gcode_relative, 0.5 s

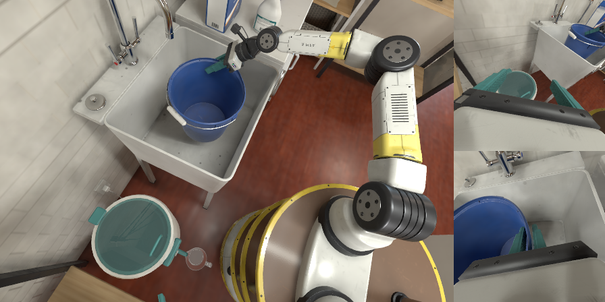R 709 -500 347, 69 21 -70, 22 -97 -8, 17. L 523 286 394, 63 -58 -51, -68 -73 0, 110. Camera 477 92 1038, 3 -40 -92, -90 -40 14

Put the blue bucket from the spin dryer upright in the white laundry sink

T1 G91 G1 X15.6 Y-8.8 Z-77.3 A-0.1 B-0.1 C-0.4 S0.0
T2 G91 G1 X0.0 Y0.1 Z0.0
